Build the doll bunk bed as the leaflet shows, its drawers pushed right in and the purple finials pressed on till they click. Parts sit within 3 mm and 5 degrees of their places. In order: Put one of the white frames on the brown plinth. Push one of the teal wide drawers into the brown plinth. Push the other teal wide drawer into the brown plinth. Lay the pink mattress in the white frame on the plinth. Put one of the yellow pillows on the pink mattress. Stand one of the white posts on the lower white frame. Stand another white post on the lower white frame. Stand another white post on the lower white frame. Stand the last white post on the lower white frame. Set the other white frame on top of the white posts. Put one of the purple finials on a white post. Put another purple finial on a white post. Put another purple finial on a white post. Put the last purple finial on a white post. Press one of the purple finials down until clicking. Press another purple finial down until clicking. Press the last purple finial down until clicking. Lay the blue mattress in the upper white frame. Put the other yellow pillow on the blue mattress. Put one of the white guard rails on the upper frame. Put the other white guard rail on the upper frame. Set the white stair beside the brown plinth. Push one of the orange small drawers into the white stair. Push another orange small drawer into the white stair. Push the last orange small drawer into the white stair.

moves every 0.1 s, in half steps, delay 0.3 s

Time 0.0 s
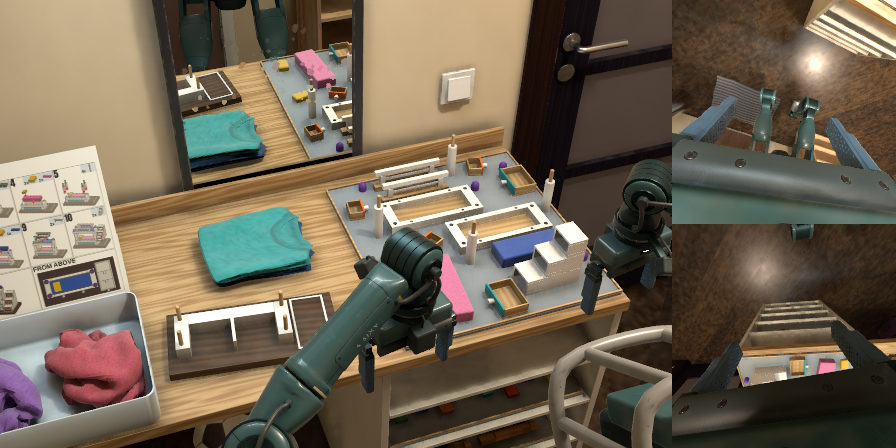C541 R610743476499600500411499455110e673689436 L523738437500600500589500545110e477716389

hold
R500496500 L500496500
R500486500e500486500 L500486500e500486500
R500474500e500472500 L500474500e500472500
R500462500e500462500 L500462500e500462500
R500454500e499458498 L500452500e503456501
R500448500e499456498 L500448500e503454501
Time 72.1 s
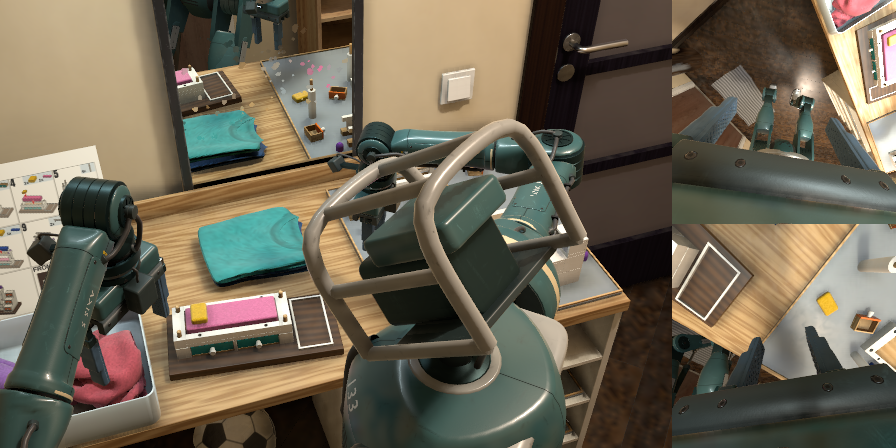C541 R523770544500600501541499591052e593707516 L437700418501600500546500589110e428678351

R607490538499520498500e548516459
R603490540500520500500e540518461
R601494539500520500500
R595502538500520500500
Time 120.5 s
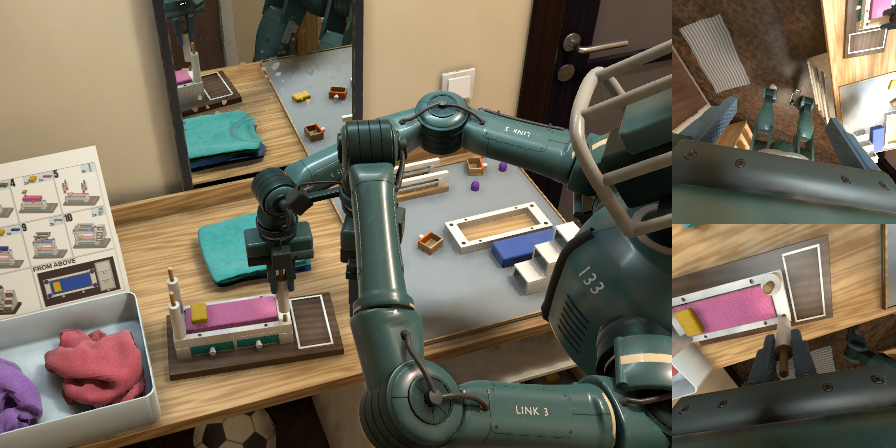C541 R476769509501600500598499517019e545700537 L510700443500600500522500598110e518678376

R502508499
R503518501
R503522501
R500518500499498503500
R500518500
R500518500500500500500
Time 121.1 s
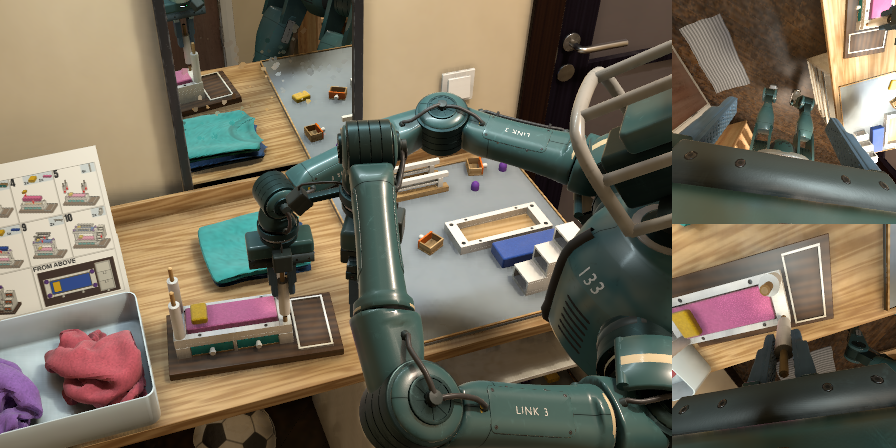C541 R476772509501600500599499517019e545701537 L510700443500600500522500598110e518678376

R502518499
R500514500
R501510502
hold
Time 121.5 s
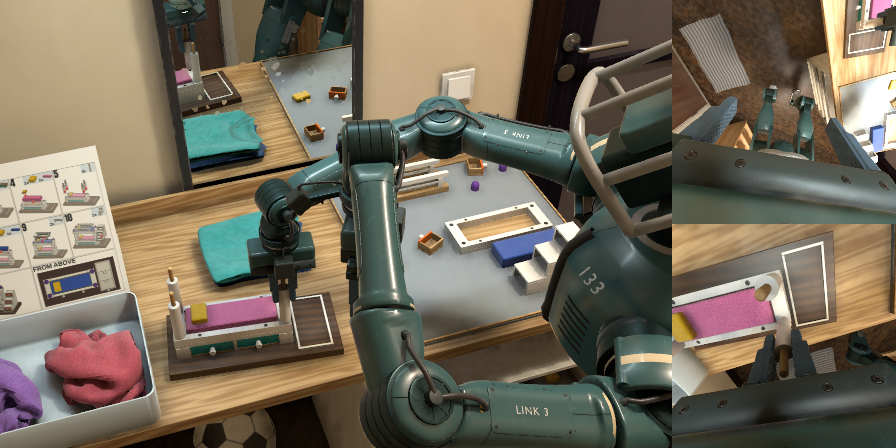C541 R476775509500600499598500518019e545703537 L510700443500600500522500598110e518678376

hold
R500504500500500500519
hold
R500502500
hold
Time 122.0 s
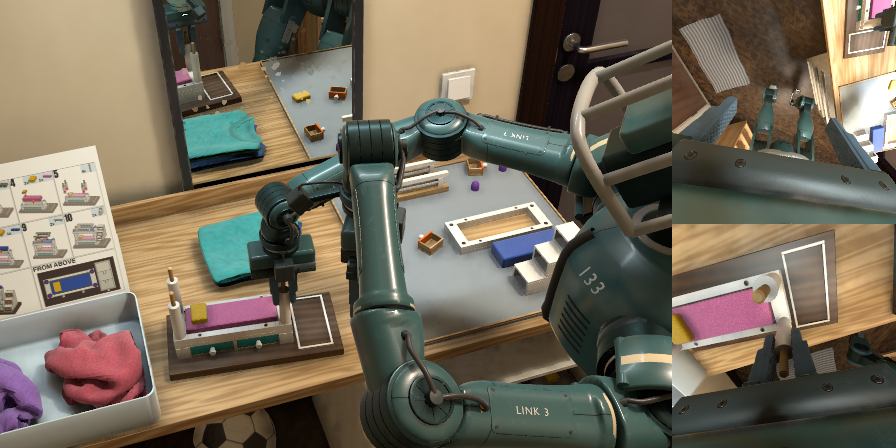C541 R476776509500600499598500518019e545703537 L510700443500600500522500598110e518678376

R500494500
R500476500
R501458502
R500446500
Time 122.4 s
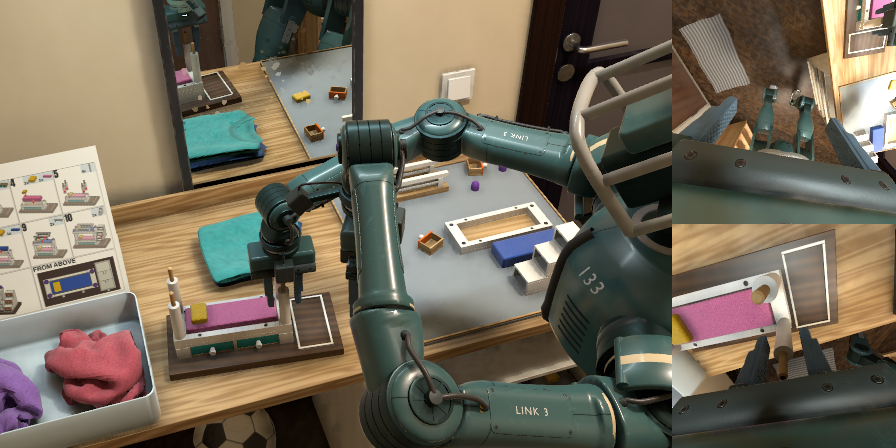C541 R476777509500600499598500518038e545703537 L510700443500600500522500598110e518678376

R500442500
R500438500
R507438505e509464508
R533446521e527458535
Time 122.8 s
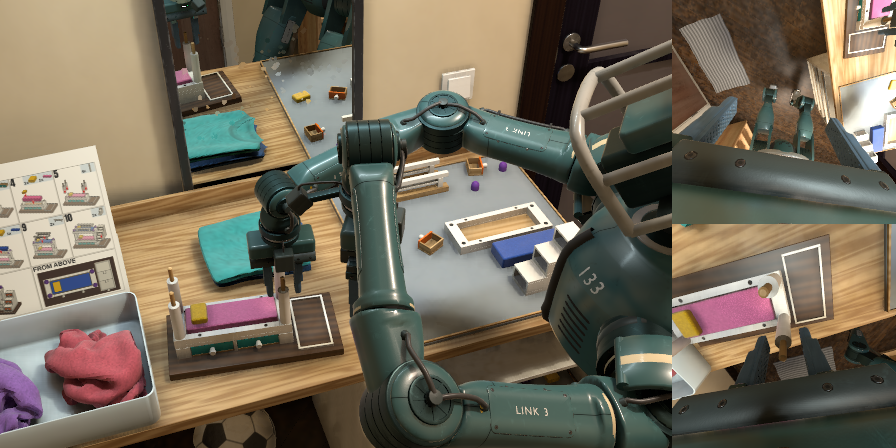C541 R476767509500600499598500518038e546698538 L510700443500600500522500598110e518678376

R559458538500498500500
R580484551
R587508556499496498500
R591522558
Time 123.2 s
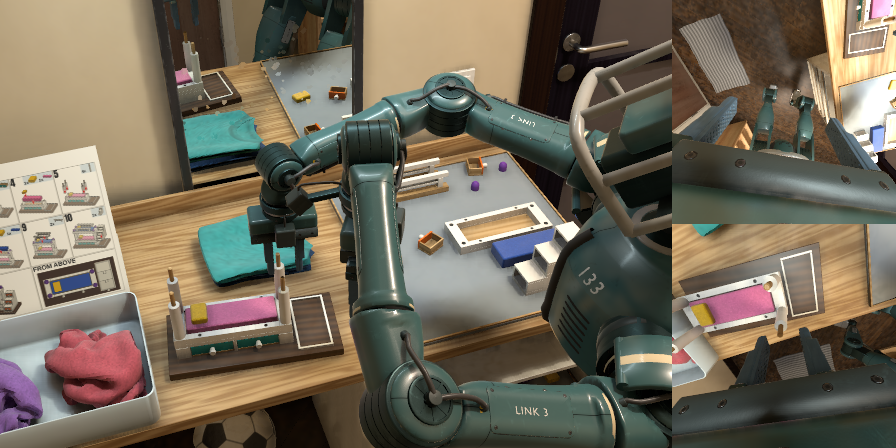C541 R481755512500600500598500518038e551690546 L509700443501600500522500598110e518678376

R591524558501498497500
R594524559501498497500
R592522560500496500500
R592524560
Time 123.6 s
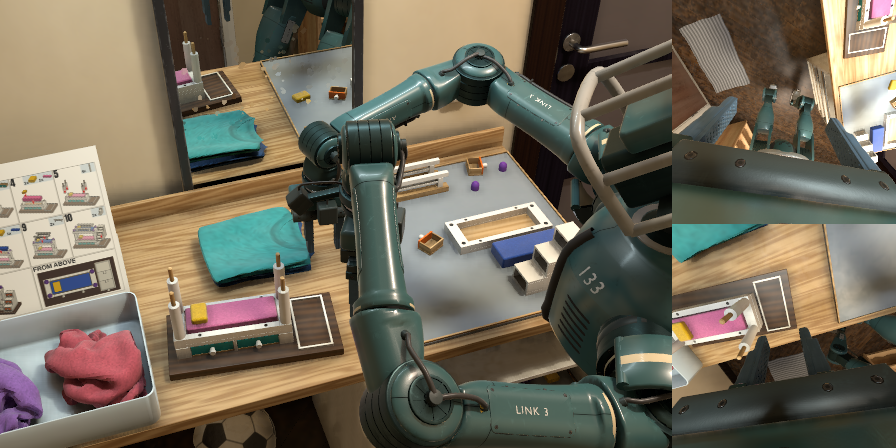C541 R499757524500600499598500520038e567690563 L510700443501600500522500598110e518678376

R591524558499498498500
R590524557501498497500
R588524558
R590524557502496499500
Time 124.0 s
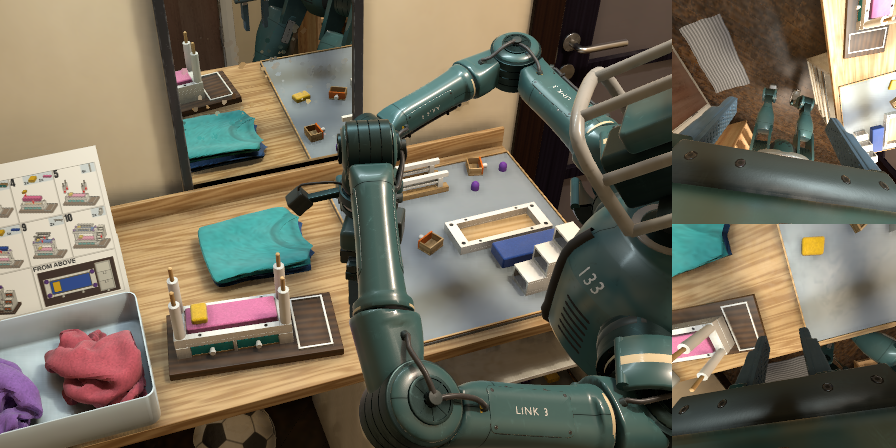C541 R517761535500600499598500522038e582692572 L510700443501600500522500598110e518678376

R590524557
R590522557499498498500
R591524558499498498500
R590524557
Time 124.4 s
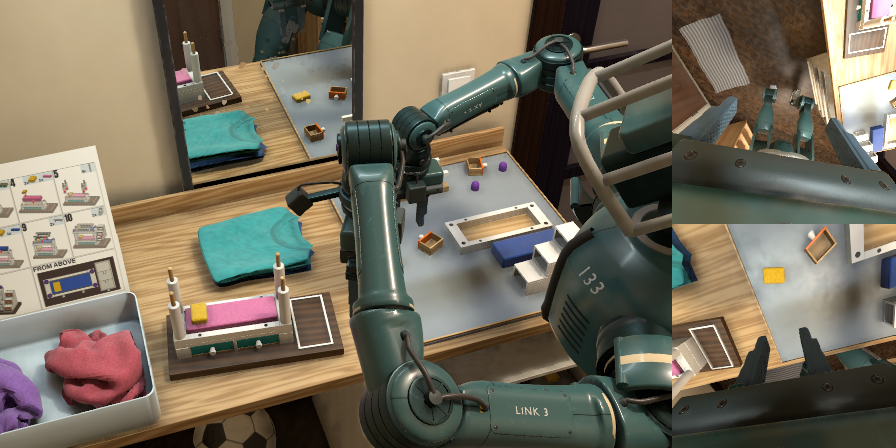C541 R538767549500600500597500524038e610700580 L510700443501600500522500598110e518678376

R590524557502498499500
R591522558502496499500e606540467
R591522558
R591522558499498498500
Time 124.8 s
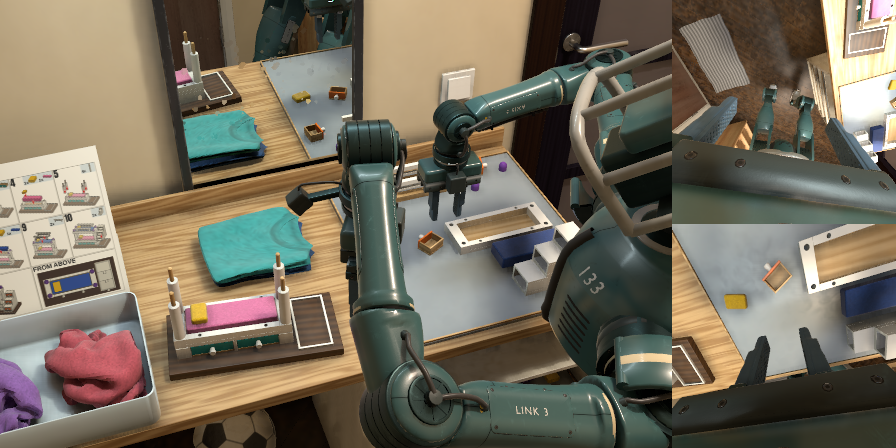C541 R558772562500600499597500525038e634708578 L510700443501600500522500598110e518678376

R594522559499498498500
R591522558e579520448
R588522558502498499500e563520450
R588522558502496499500
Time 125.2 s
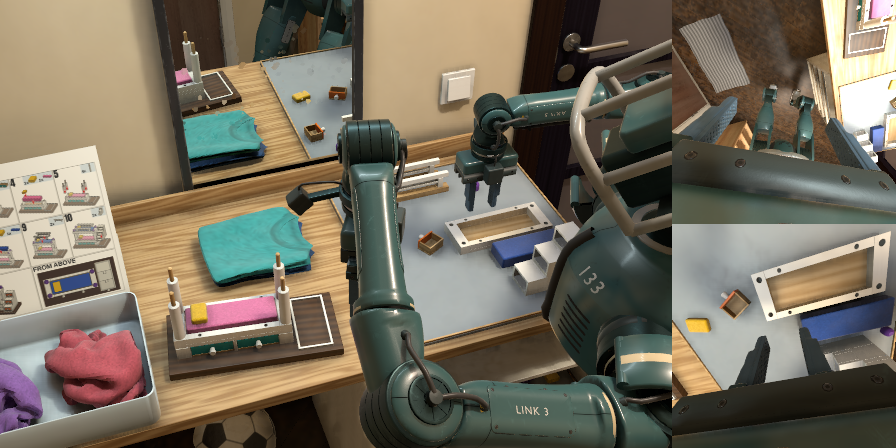C541 R577776574501600499596499528038e655714568 L510700443500600500522500598110e518677376

R588524558
R581530553500498500500
R567536545500498500500e525504474
R541540527e511510487
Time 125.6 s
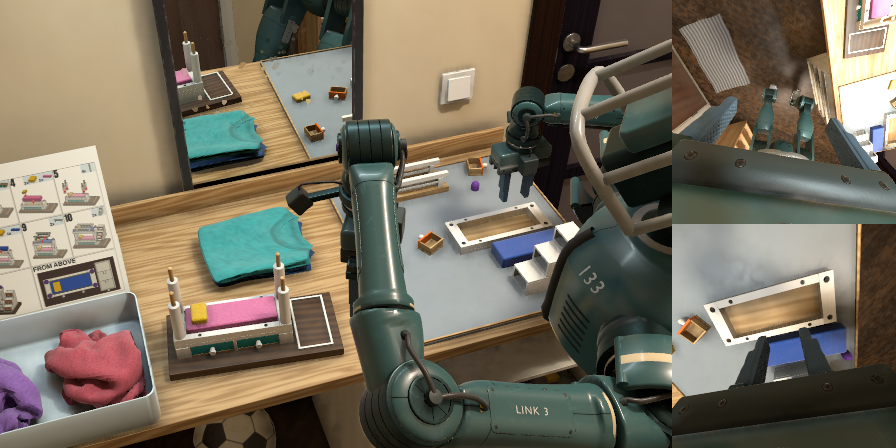C541 R597781587501600500595499530038e668717558 L510700443500600500522500598110e518677376

R516538512e501510497
R504524502
R500508500
hold
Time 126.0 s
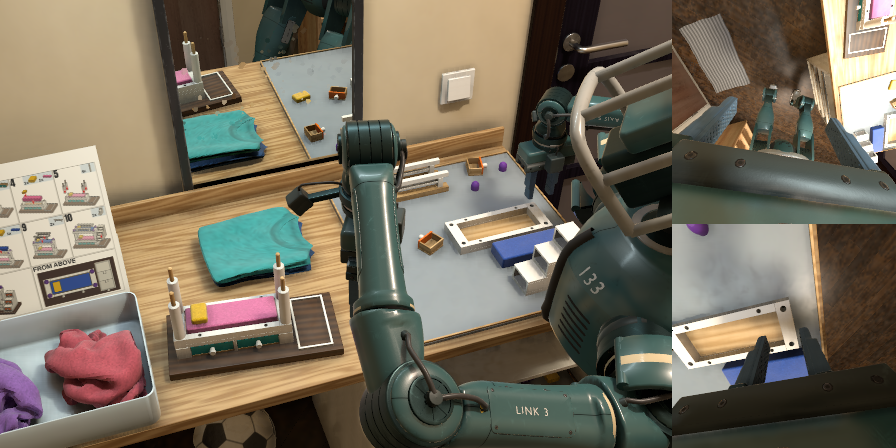C541 R609789595501600499595500531038e671718554 L510700443500600500522500598110e518678376

hold
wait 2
R497498499
hold
hold
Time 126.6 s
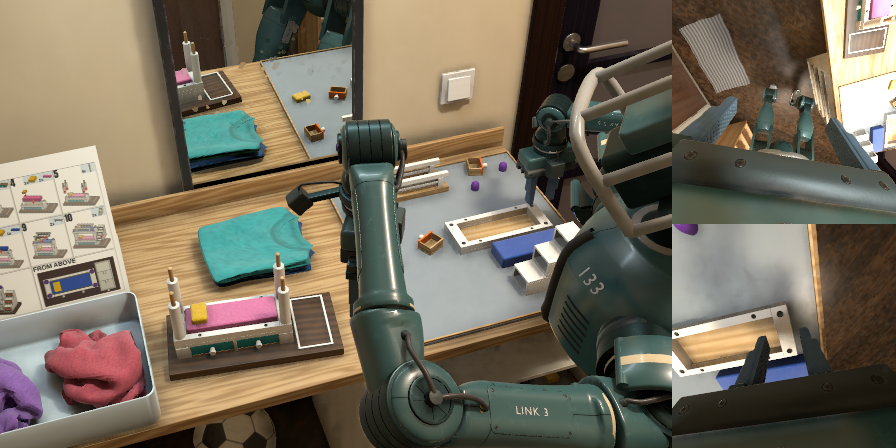C541 R609791595501600500595499531038e671718554 L510700443500600500522500598110e518678376

hold
R502520499
R503540498
R502544499502500499500e495510503
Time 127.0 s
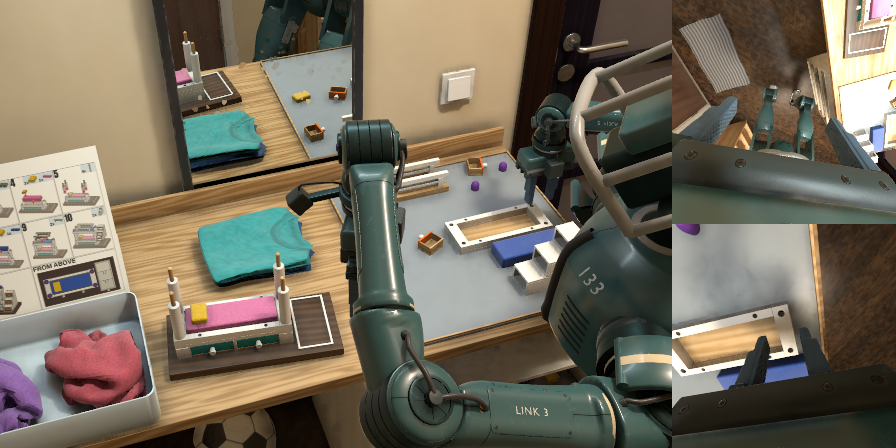C541 R608791595501600500595499531038e671718555 L510700443500600500522500598110e518678376

R501538497e493510504
R500532500e493508504
R500524500e495506503
R500514500
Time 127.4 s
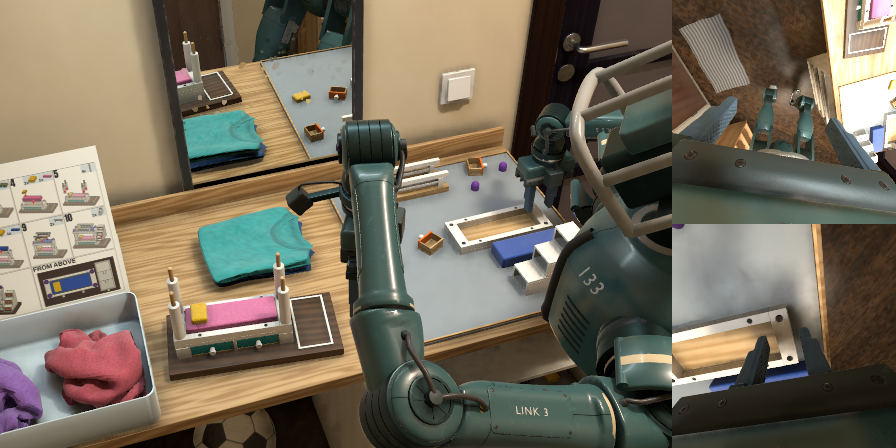C541 R609798594501600500595499531038e669720555 L510700443500600500522500598110e518678376

hold
hold
hold
R500500500500500500472
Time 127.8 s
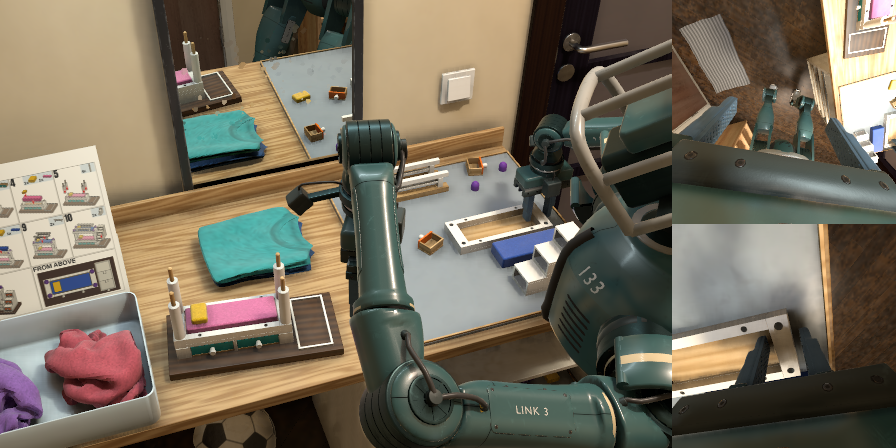C541 R609803594501600500595499531038e669721556 L510700443500600500522500598110e518678376

hold
hold
hold
hold
hold
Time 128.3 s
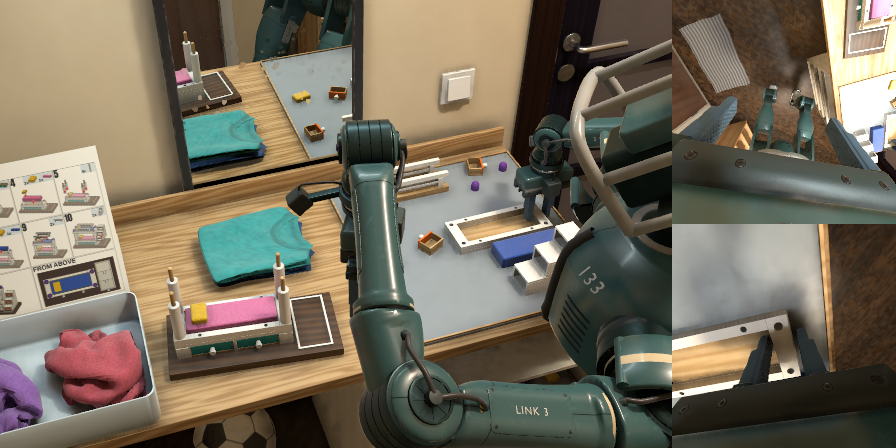C541 R609803594501600500595499531027e669721556 L510700443500600500522500598110e518677376

R500486500
R500464500
R500450500
R499446498e509492492
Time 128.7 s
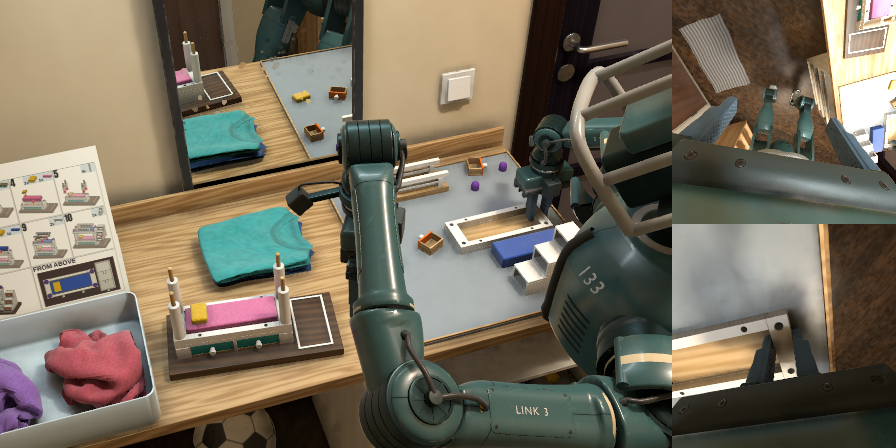C541 R609803594502600500595498531022e669720556 L510700443500600500522500598110e518678376

R499458498e506498494
R500480500
hold
hold
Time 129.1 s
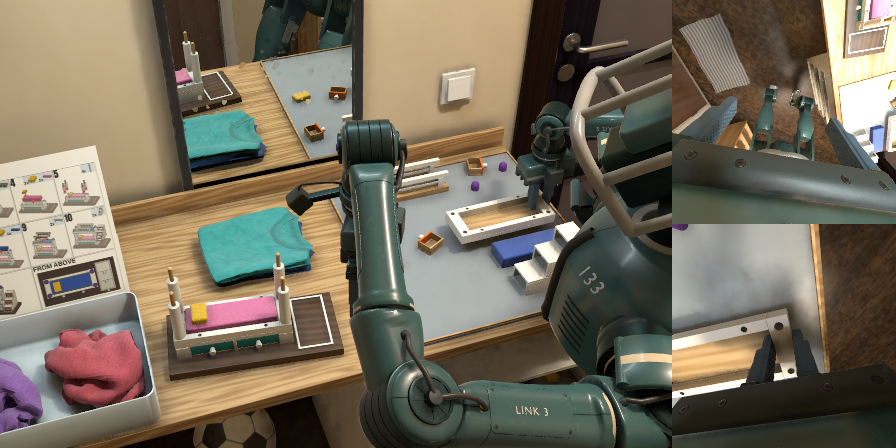C541 R609792594502600501595498531022e671718554 L510700443500600500522500598110e518678376

hold
R481476490
R460454479
R436450465498502501500e477496525
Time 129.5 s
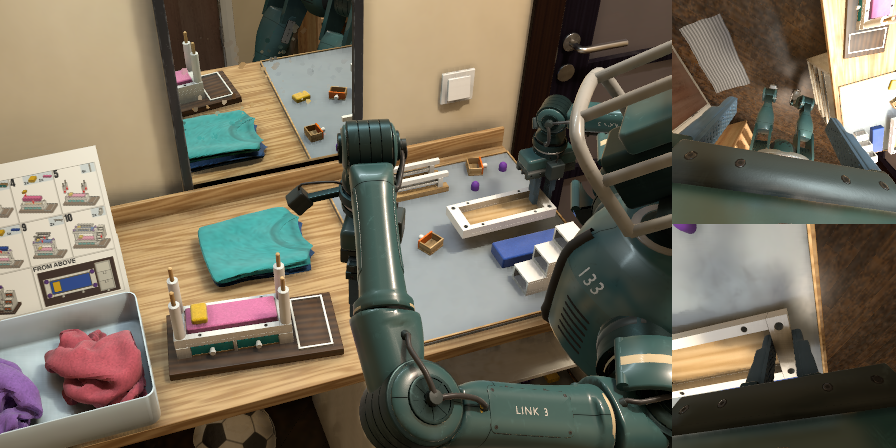C541 R609791594502600500595498531022e671718554 L510700443500600500522500598110e518678376

R420458453e463500535
R408462449498502501500e451498544
R407464447498502501500e444490548
R405464446499504503500e432486550
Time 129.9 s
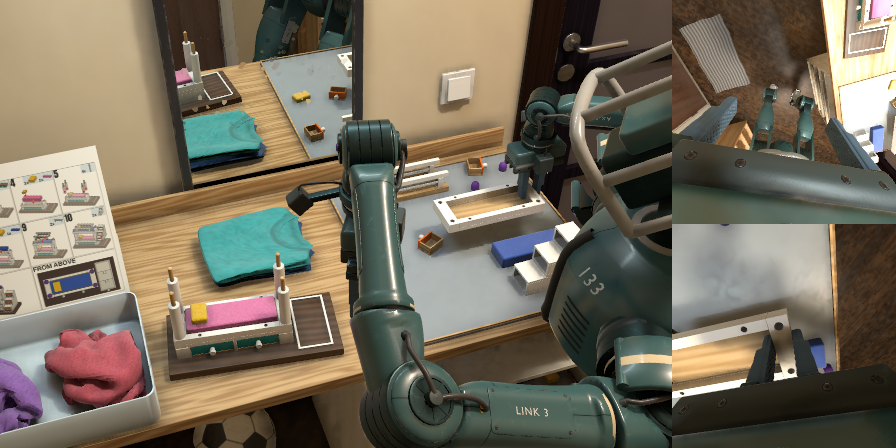C541 R599783589502600500595498530022e668717557 L510700443500600500522500598110e518678376

R405464446e420482550
R406466448500502500500e413476550
R407466447498502501500
R407466447498502501500
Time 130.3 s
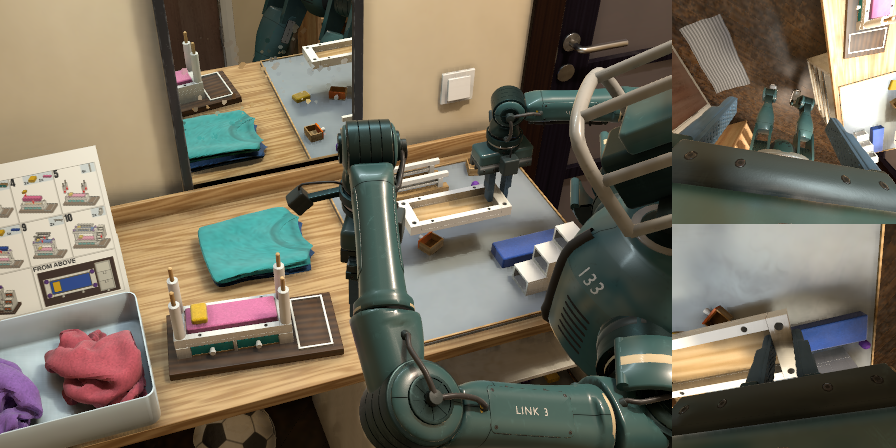C541 R576774576501600500596499527022e652714570 L510700443500600500522500598110e518678376

R407464447499502503500
R406464448499502503500
R406466448499504503500
R407466447
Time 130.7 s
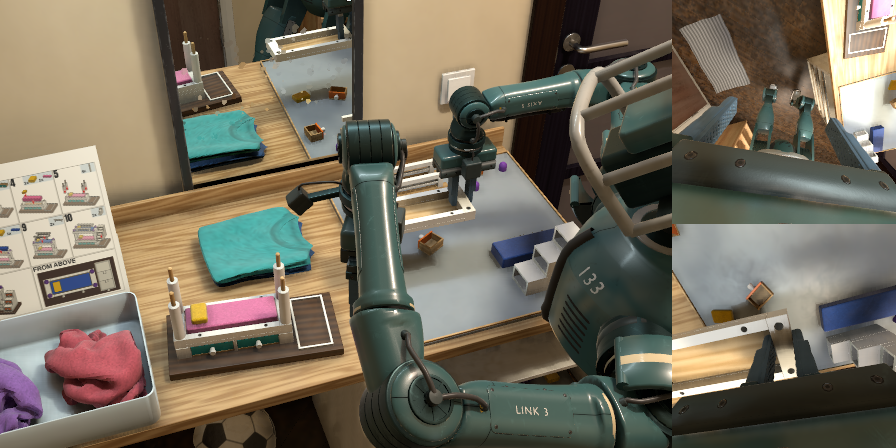C541 R559768566502600500597498526022e636708577 L510700443500600500522500598110e518678376

R407466447498502501500e392454493
R408466449e394458484
R408464449501502502500e399464477
R407464447501504502500e401468469
